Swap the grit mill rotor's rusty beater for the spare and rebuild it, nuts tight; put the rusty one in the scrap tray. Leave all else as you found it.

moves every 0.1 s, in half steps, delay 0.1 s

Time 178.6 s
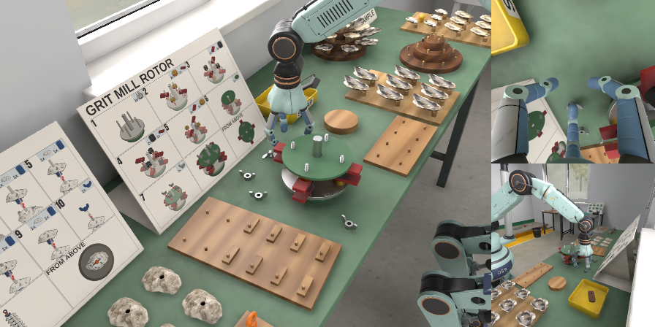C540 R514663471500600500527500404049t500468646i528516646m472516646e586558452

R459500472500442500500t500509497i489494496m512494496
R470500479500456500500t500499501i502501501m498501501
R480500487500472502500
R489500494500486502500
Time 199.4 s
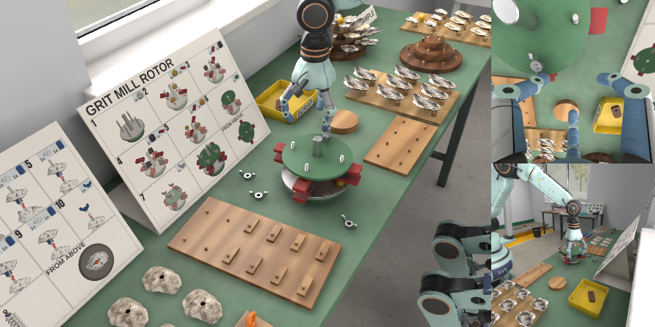C540 R532645464500600500449500586080t500453647i543525647m458524647e604536447

R519500454t500499500
R493500448
R469502461t500496500
R454500479t500495500
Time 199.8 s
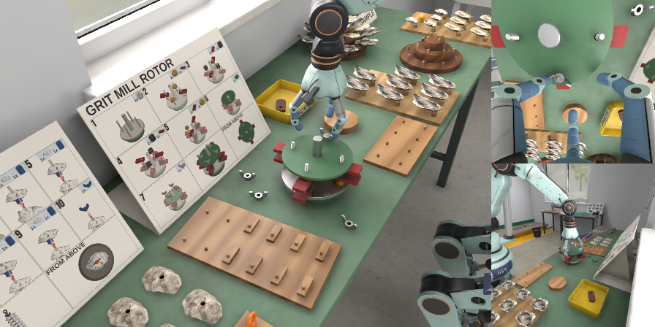C540 R532645455500600500449500586080t500454646i543525647m458524647e604535444

R451500508t500496500
R461500533
R482500548
R506500550t500503500
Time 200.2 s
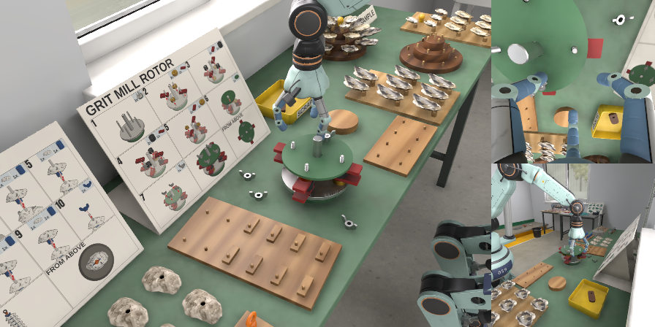C540 R525645460500600500449501586085t500447646i543525647m458524647e599540446

R533500539t500504500
R548502520t500505500
R551502491t500504500
R541500467t500501500
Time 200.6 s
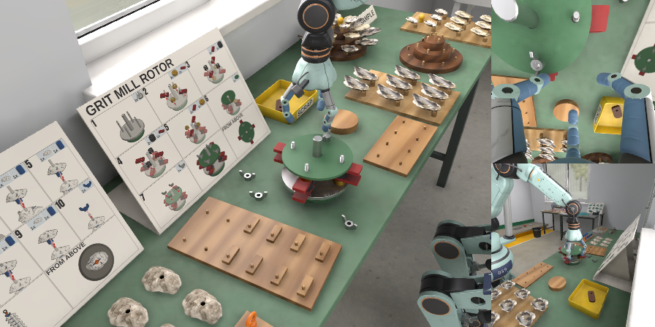C540 R533645464500600500449500586080t500453646i543525647m458524647e604536447

R516500453
R491500449t500497501
R467502463
R452500482t500495501
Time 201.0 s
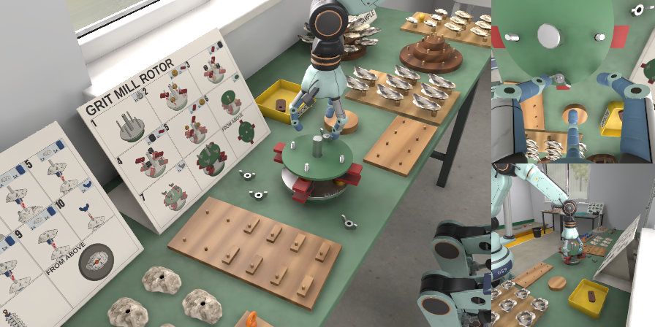C540 R531645455500600500449500586081t500452647i543525647m458524647e604535444

R449500510
R461502533
R486502547t500501499
R510502551t500503499
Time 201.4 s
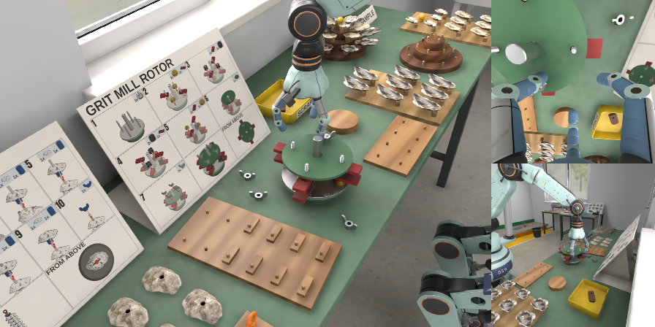C540 R525645460500600500449501586085t500447647i543525647m458524647e599540446

R535500537t500504499
R549500516t500505500
R551500490t500503500
R539500467
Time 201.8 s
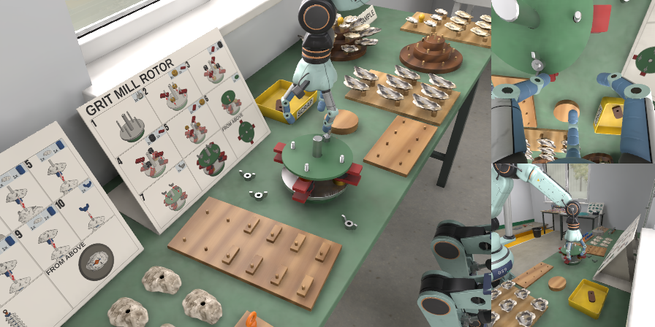C540 R533645464500600500449500586080t500454646i543525647m458524647e605536447

R514500451
R490500449t500497500
R466500465t500496500
R451500486t500495500
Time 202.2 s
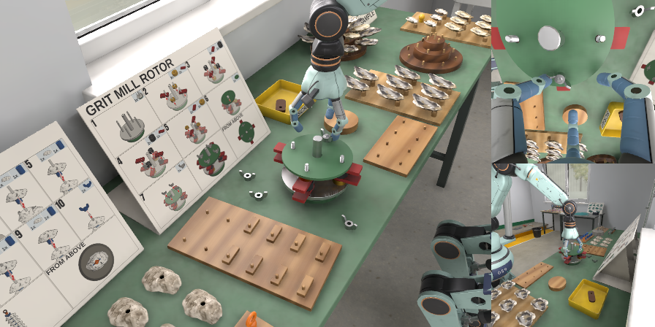C540 R531645454500600500448500586081t500452646i543525647m458524647e604535444

R454500514
R467500534t500499500
R486500537
R501502530t500503501
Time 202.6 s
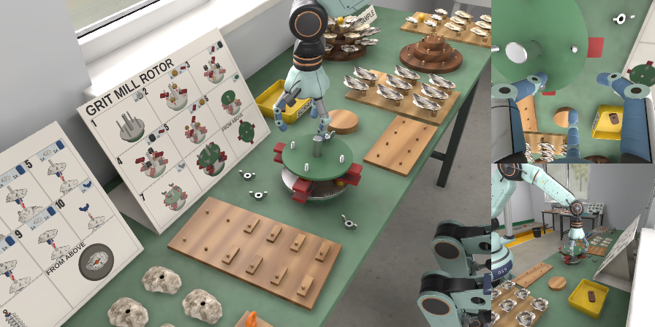C540 R525645460500600500449500586085t500447646i543525647m458524647e599540446

R508500523t500504501
R511500518t500505500
R515502516t500506500
R516502512t500507500
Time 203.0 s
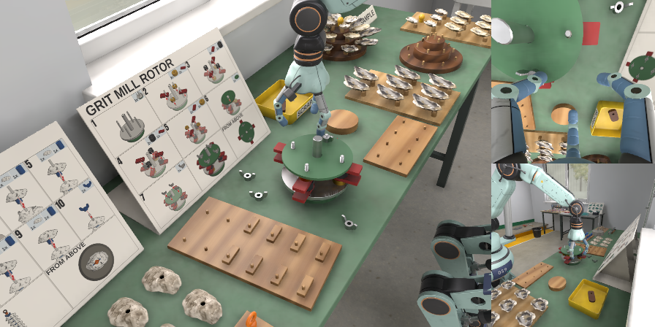C540 R527645463500600499450500586084t500448647i543525647m458524647e600539447

R512500508t500507500
hold
Rt500507499
Rt500507499
Rt500507499
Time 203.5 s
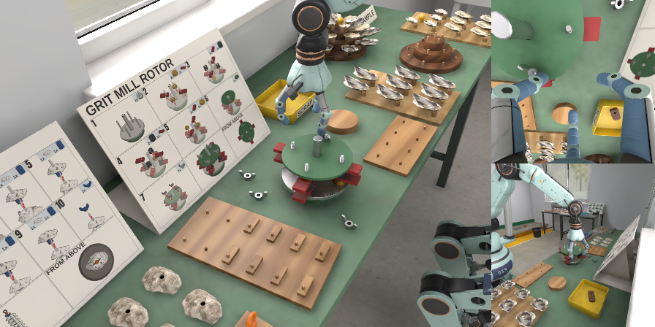C540 R527645463500600499451500587083t500450647i543525647m458524647e601539447

Rt500507499
hold
hold
R498498498t500502500
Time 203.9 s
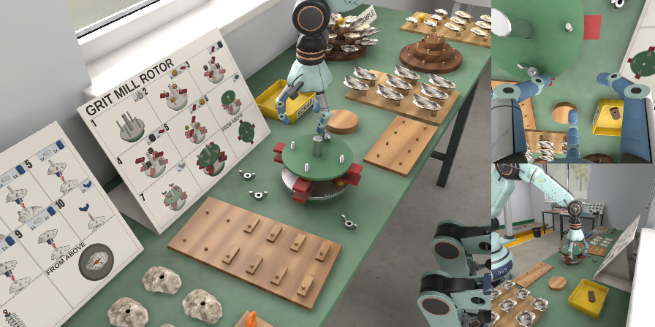C540 R527645464500600500450500587078t500457646i543525647m458524647e601539448

R489492494t500499501
R489474494t500496501
R489460494t500495501
R467456483500498500500
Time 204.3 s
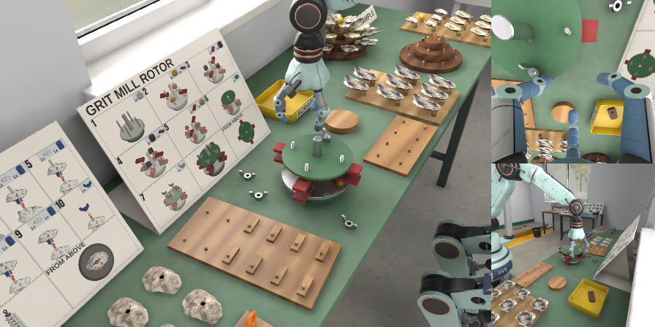C540 R526641463500600500449500586079t500455647i543525647m458524647e601538447

R438464468500496500500t500497500
R417480455500494500500
R408496448500494500500
R408514448500494500500
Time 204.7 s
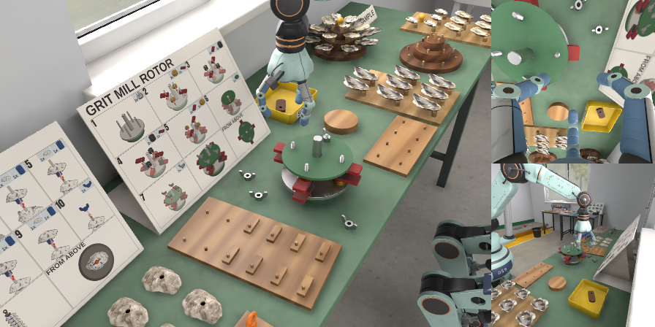C540 R512635456500600500446500584082t500451647i543525647m458524647e591547443

R413532452
R431562461500496502500
R451586474
R465594484500498502500
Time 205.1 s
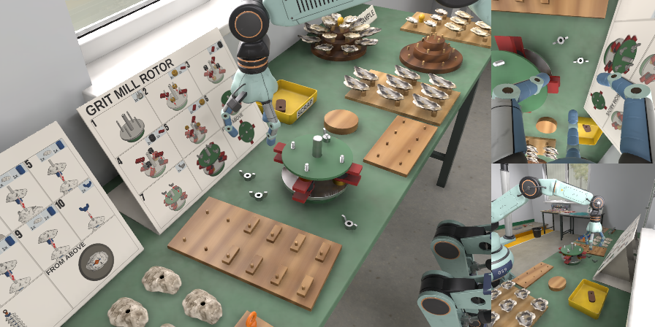C540 R494647446501600500443500582082t500451647i543525647m458524647e578565439

R476588488
R487568494
R495544497
R498522500
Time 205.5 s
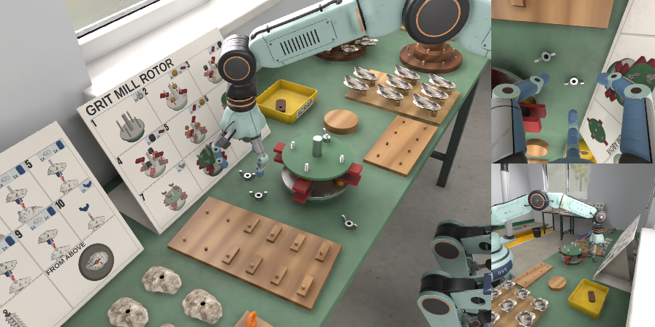C540 R490661444500600500443500582082t500451647i543525647m458524647e574575439

hold
hold
hold
hold
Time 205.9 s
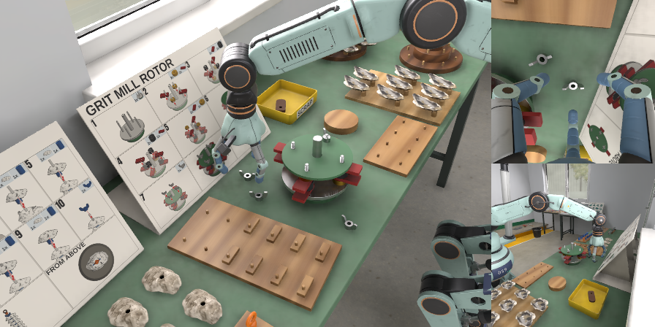C540 R490662444500600500443500582082t500451647i543525647m458524647e574576439

R502516502500494500500t500506500i495497500m505497500
R503532506500488500500t500512500i490494500m510494500
R501536506t500512500i490494500m510494500
R500528502t500512500i490494500m511494500
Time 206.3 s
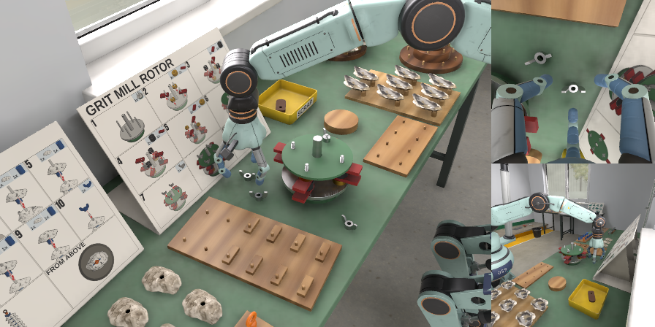C540 R491668445500600500439500579064t500461647i535520647m465520647e573578439

R500516500t500513500i490494500m511494500
Rt500513500i489494500m511494500
R500502500t500513500i489494500m511494500
Rt500513500i489494500m511494500
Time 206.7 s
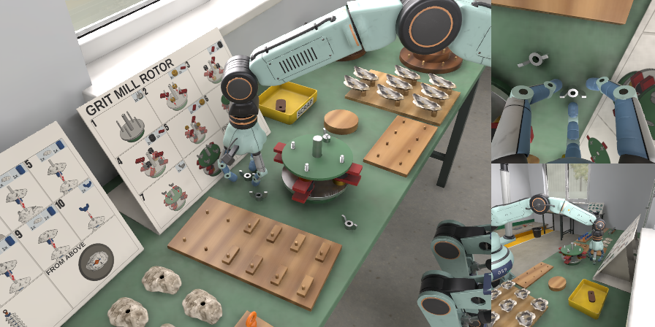C540 R491670445500600500439500579037t500475647i524514647m477513647e573579439

R500502498500498500500t500513500i489494500m511494500
Rt500506500i489494500m510494500
R500502500t500505500i495497500m505497500
R500498500t500501499i495497499m501499499
